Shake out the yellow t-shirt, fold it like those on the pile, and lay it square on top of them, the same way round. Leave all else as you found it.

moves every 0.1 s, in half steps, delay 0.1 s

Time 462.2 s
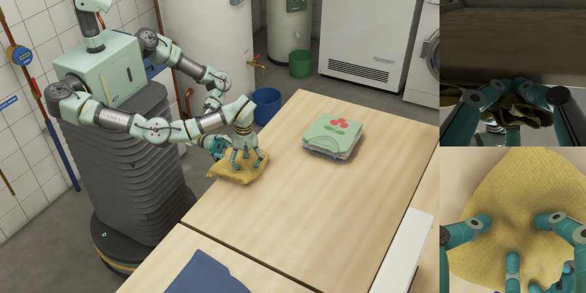C541 R493772533500600501411500546054t500465646i531517647m470517647e424724525 L484780556575486435562549561012t500508648i504496648m475486647e467764654

Lm505502500
Lm505502500
Rm499501500 Lm505503500
Lm505503500
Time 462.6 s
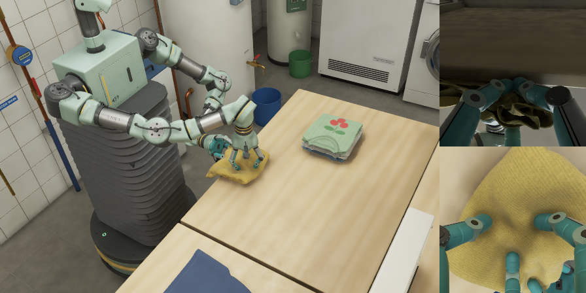C541 R493772533500600501411500546054t500465646i530518647m470517647e424724525 L484780556575486435562549561009t500508648i504496648m480488647e467764654

Lm505503500
Ri499500500 Lm505503500
Lm506503499
Li497503498m506504499
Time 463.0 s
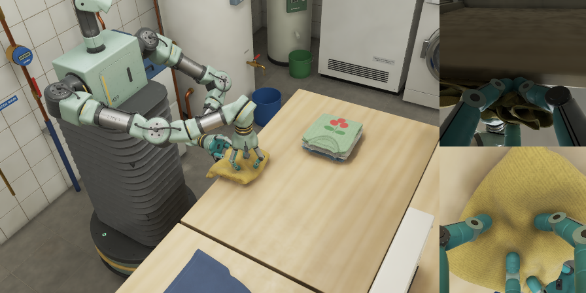C541 R493772533500600501411500546054t500465646i530518647m470518646e424724525 L484780556575486435562549561006t500508648i504496649m484491648e467764654

Lm507504499
Rm499501501 Li496503498m503502499
Lt500492496i489507493m509505495
Lt500487493i483510489m515509491
Lt500484491i479512485m519511488
Ri500500501
hold
Rm498501501
Ri500500499
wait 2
Ri501500500
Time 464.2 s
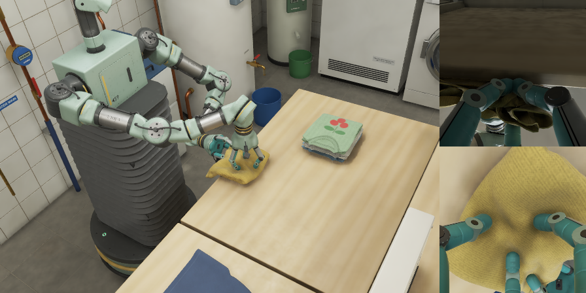C541 R493772533500600501411500546053t500465646i531517646m470517647e424724525 L484780556575486435562549561002t500506647i504497648m486492647e467764654

hold
hold
Rm499500500
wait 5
Re500486494
Re501476487
R496496498e500470485
Ri500501501m498501501e500472489
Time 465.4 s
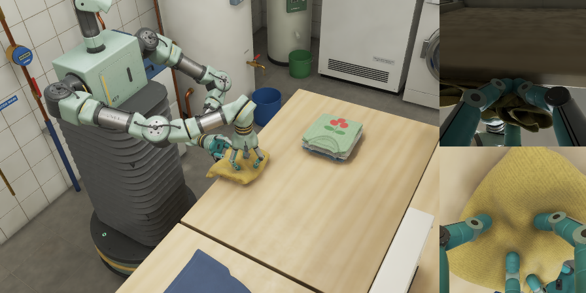C541 R493772533500600500411500546053t500465646i531517646m470517646e423722524 L484780556575486435562549561002t500506647i504497648m486492647e467764654

Re501472492
Rt500502500i498499500m501500500e502472494
R494488500500504500500t500504501i495497500m504498500
R494472500499506497500i495497500m505497500
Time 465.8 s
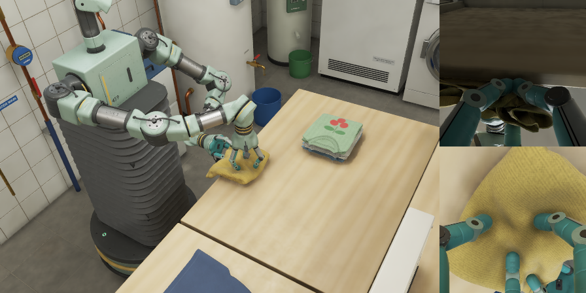C541 R493772533500600500411500546052t500466646i530517647m470517647e423717521 L484780556575486435562549561002t500506647i504497648m486492647e467764654

R494462500499510497500t500505500i495497500
R494458498499510497500t500503499i497498499m502499499
R494460498499510497500t500508497i491495496m509495497
R494462500499510497500t500501500i499500500m502499500
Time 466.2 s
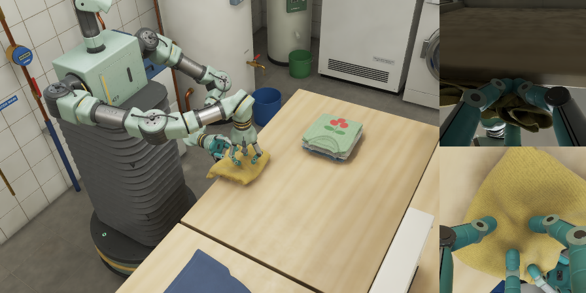C541 R493766533501600500414501551041t500472646i524514646m475515646e423713519 L484780556575486435562549561002t500506647i504497648m486492647e467764654

R491466501497510497500m500500501
R488470502497512497500
R487476501499514493500
R486478498502516486500
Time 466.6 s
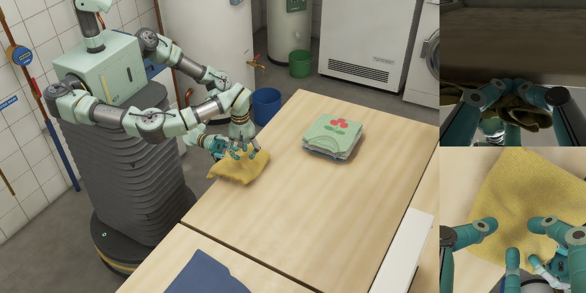C541 R492761533504600498418504557039t500472646i523514647m476514647e422710517 L484780556575486435562549561002t500506647i504497648m486492647e467764654

R479482498501518481500
R476484496502520479500e466498441
R468484498502522479500e465500443
R467482497502520479500e462498444
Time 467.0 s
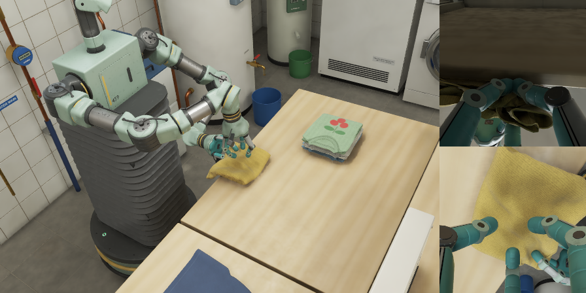C541 R489758533515599497426513566039t500472647i524514647m476514647e417710508 L484780556575486435562549561002t500506647i504497648m486492647e467764654

R461484499502520479500e463506448
R461486499502520479500
R460486499502520479500
R458490498501520481500
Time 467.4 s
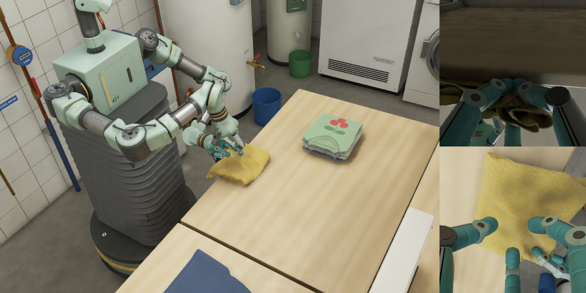C541 R483755532527596495437522575039t500472647i524514647m476514647e410709497 L484780556575486435562549561002t500506647i504497648m486492647e468764654

R458490498501520481500
R460492499501520481500
R462492498502520479500
R464494498504520480500
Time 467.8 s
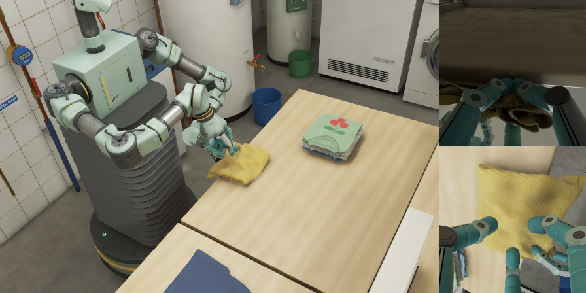C541 R476754532538592492450528582039t500472647i524514647m476514647e404710490 L484780556575486435562549561002t500506647i504497648m486492647e468764654

R465496501504520480500
R467496502504520480500
R467498502509518478500
R468500500514514476500
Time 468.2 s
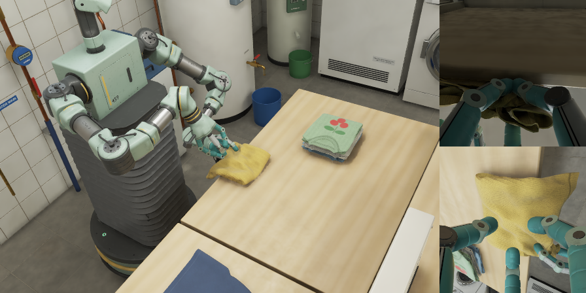C541 R471753532549586488465532588039t500472647i524514647m476514647e399711485 L484780556575486435562549561002t500506647i504497648m486492647e468764654

R467506502519512475500
R466508503519512475500
R465512505519512473500
R465514505519512473500
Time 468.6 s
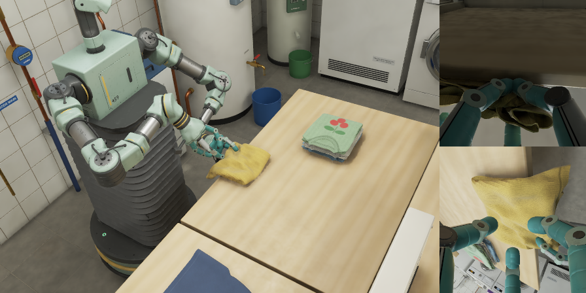C541 R466754532561579493477526594039t500472647i524514647m476514647e391717480 L484780556575486435562549561002t500506647i504497648m486492647e468764654

R465518505519512473500
R465520505519512473500
R465522505519512473500
R467522506519512475500
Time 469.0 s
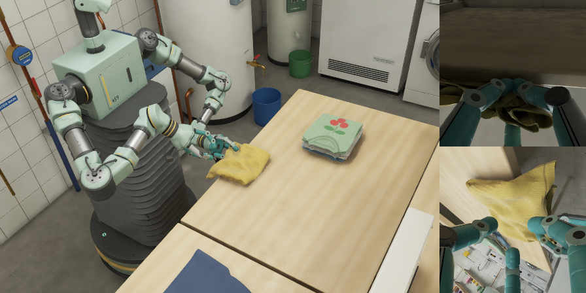C541 R460758533573568497488517598039t500472647i524514647m476514647e382729477 L484780556575486435562549561002t500506647i504497648m486492647e468764654

R472524506519512475500
R474524507519512473500
R475526507519512473500
R475526507519512473500
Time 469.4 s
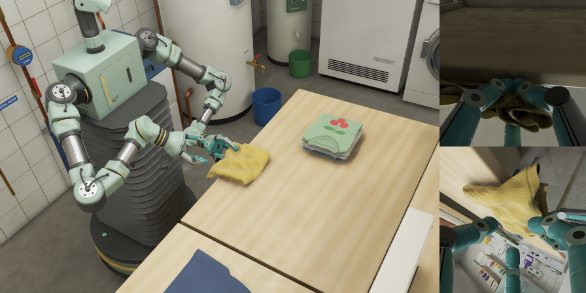C541 R456762534583556499497506600039t500472647i524514647m476514647e371742477 L484780556575486435562549561002t500506647i504497648m486492647e468764654

R477526508519512473500
R480528507519512473500
R483528504519514473500 L500496500
R488526502518512473500
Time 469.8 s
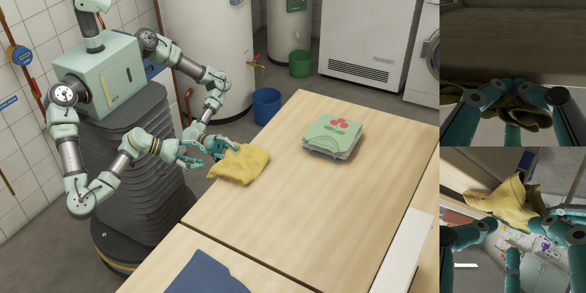C541 R452768535591541498506492599039t500472647i524514647m476514647e357758482 L484780556575486435562549561002t500506647i504497648m486492647e468764654

R493526501517510474500 L500494500
R496524500516508476500 L497494501
R497524501517506479500 L497494501
R499524502517504479500 L499494502
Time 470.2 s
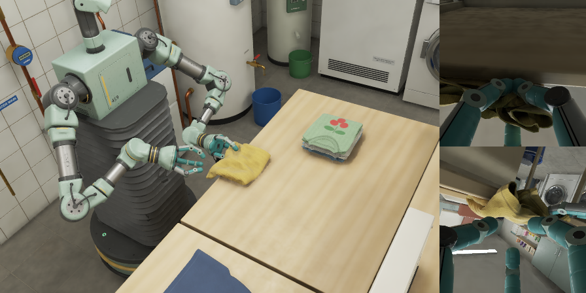C541 R451772535596527496509480597039t500472647i524514647m476514647e347766487 L484780556575486435562549561002t500506647i504497648m486492647e468764654

R499526502516502481500 L500494500
R497526501515502480500
R497526501515502480500 L500494500
R497528503515502480500 L500492500
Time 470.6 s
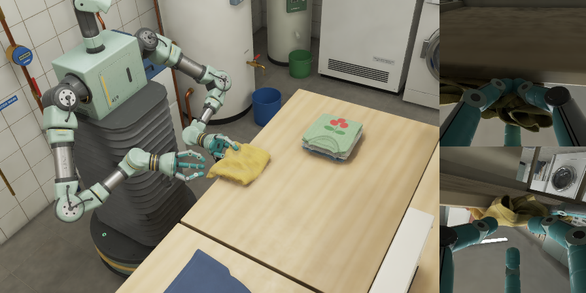C541 R451776535598517497508470595039t500472647i524514647m476514647e342770490 L484779556575486435562549561002t500506647i504497648m486492647e468764654

R498530504516502481500
R501530503516502481500 L499494502
R501530503515502480500 L497494501e506492496
R502530505515502480500 L497494501
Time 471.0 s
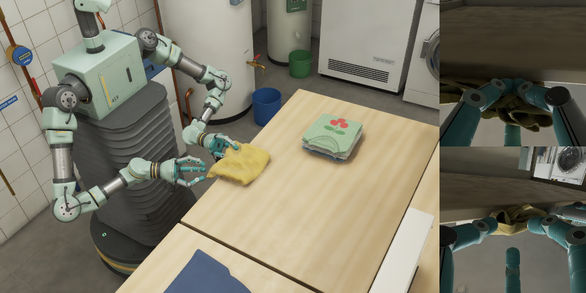C541 R452782535600504497505459591039t500472647i524514647m476514647e334777499 L484778556575486435562549561002t500506647i504497648m486492647e468763654

R500530506514502482500e482532549
R501532509516502483500e487532549 L499496502
R500522506510502487500 L499496502
R500512506506500491500
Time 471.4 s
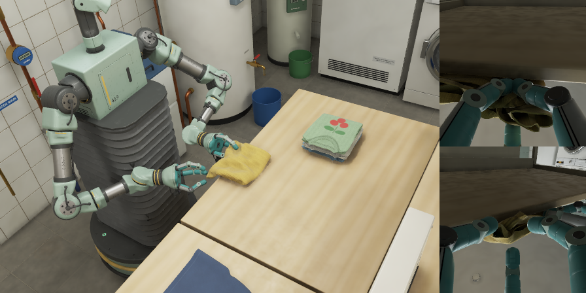C541 R452787536600495496501451587039t500472647i524514647m476514647e332781505 L484778556575486435562549561002t500506647i504497648m486492647e469763654

hold
hold
R498496499
hold
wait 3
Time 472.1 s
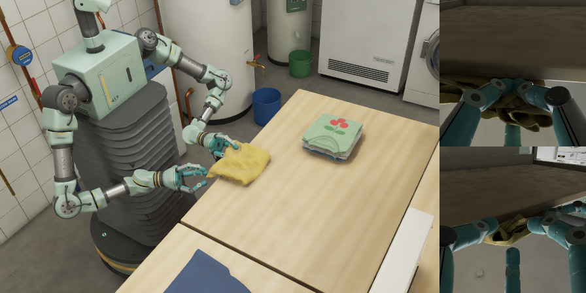C541 R452788537600493496500450587039t500472647i524514647m476514647e331783508 L484778556575486435562549561002t500506647i504497648m486492647e469763654

hold
Rt500503500i496497500m494503500
Rm492505502
Rm492505502
Rm492505502
Rm491505501
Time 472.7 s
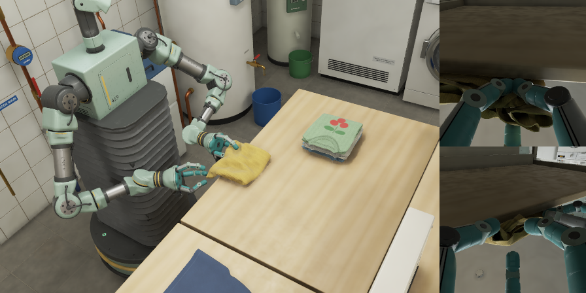C541 R452788537600493496500450587040t500475646i520511647m468518648e331783508 L484778556575486435562549561002t500506647i504497648m486492647e469763654

Rm491505501
Rm491505500
Rm491505500
Rm491505500
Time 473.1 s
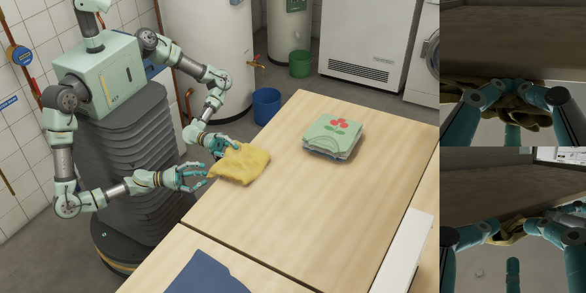C541 R452788537600493496500450587048t500475646i520511647m458524649e331783508 L484778556575486435562549561002t500506647i504497648m486492647e469763654

Rm491505499
Rm491505499
Rm491505499
Rm491505498
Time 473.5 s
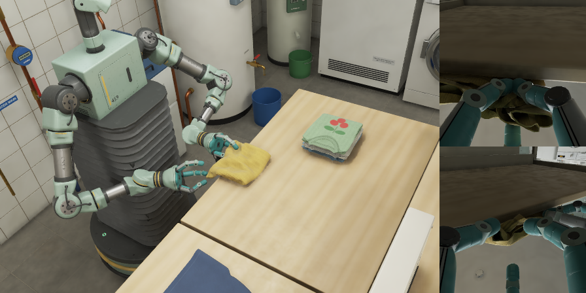C541 R452788537600493496500450587056t500475647i520511647m447530649e331783508 L484778556575486435562549561002t500506647i504497648m486492647e469763654

R499498502m493504499
R504500502500502500500m495503499
R507502503500504500500m496502500
R510502502500506500500m497502500
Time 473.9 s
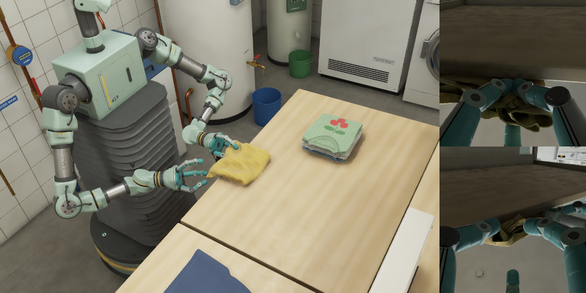C541 R452788537600493495501450587062t500475647i520511647m439535648e331783508 L484778556575486435562549561002t500506647i504497648m486492647e469763654

R511504500500506500500m497502500
R512506498499506497500m497502499
R513506499499508497500m496502499
R515506500501508498500
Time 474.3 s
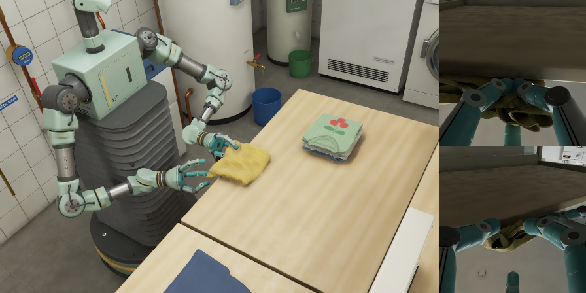C541 R455790537599492492503450587065t500475647i520511647m435537647e333785511 L484778556575486435562549561002t500506647i504497648m486492647e469763654

R517504500501510498500
R519502501501510498500
R519502501499510497500
R520502499498510499500
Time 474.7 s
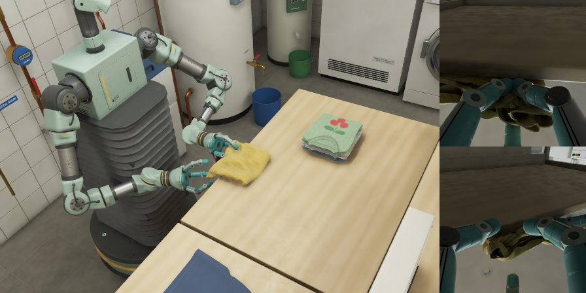C541 R458791536599491486508450586067t500475647i520511647m433539647e336787515 L484778556575486435562549561002t500506647i504497648m486492647e469763654

R520500498498510499500
R522498494500512500500e530506517
R524496495501512498500e533504514
R527496492500514500500
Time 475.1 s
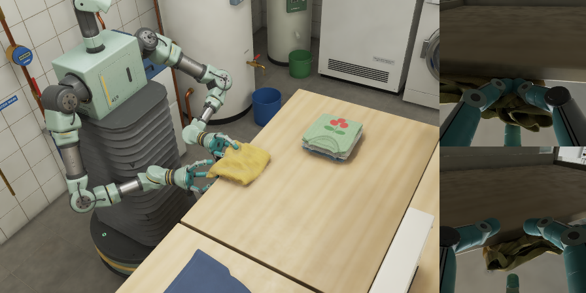C541 R462791535597490479513450586067t500475647i520511647m433539647e340789519 L484778556575486435562549561002t500506647i504497648m486492647e469763654

R530496491500514500500
R531496489500514500500e537506520
R529496488500514500500e538502513
R523496490500514500500e536500512
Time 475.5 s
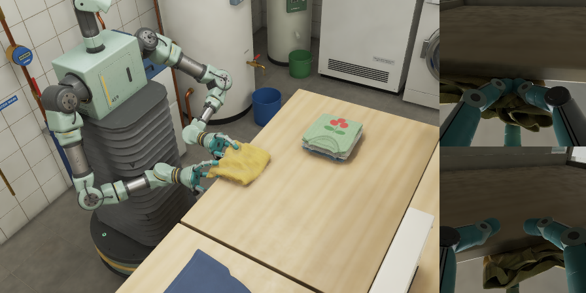C541 R468791533595490471521451584067t500475647i520511647m433539647e346790523 L484778556575486435562549561002t500506647i504497648m486492647e469763654

R516494492500514500500e531500513 L500496500
R508494497e522498505
R503492499500506500500e516496498
R499486502e509496495
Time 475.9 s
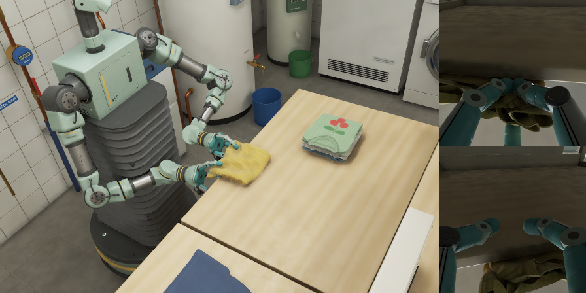C541 R471790532593490464527450583067t500475647i520511647m433539647e352790525 L484778556575486435562549561002t500506647i504497648m486492647e469763654

R497482503
R494478504
R492476503
R490478504e499498491
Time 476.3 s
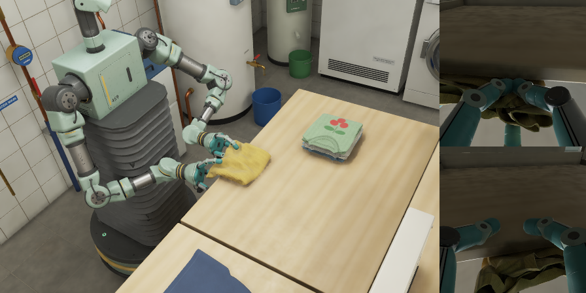C541 R470788533592490463527451583067t500475647i520511647m433539647e353790524 L484778556575486435562549561002t500506647i504497648m486492647e469763654

R491480505e501496487
R494482504e505496489
R497482503
R495482502
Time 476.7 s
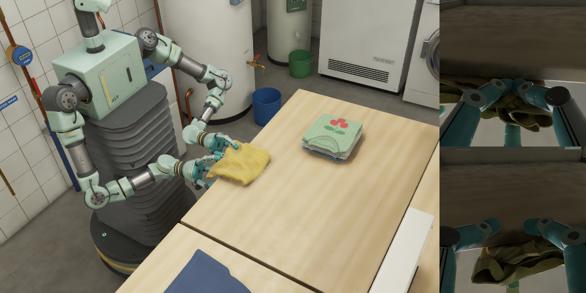C541 R469784533593490463527451583067t500475647i520511647m433539647e352789523 L484778556575486435562549561002t500506647i504497648m486492647e469763654

R494482504
R494484504
R495486502
R496488500
